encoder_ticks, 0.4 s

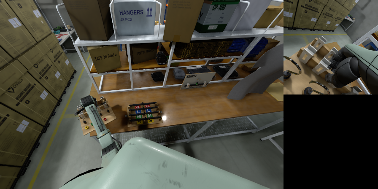R joints 34 24 93 0 -81 -4, 620 -350 184, -3 -3 -100, 85 -52 -1, 5, tips 20 43 149, 31 68 150, 9 66 150, -13 52 68. Torso joints 821. Base. Head -69 49. Camera 59 -74 911, 24 -61 -75, -93 -36 0
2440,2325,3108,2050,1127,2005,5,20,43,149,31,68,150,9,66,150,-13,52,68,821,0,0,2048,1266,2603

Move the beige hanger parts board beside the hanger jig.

2449,2296,3077,1958,1183,2133,0,22,76,134,28,54,144,7,50,141,-13,52,67,821,0,0,2048,1266,2602
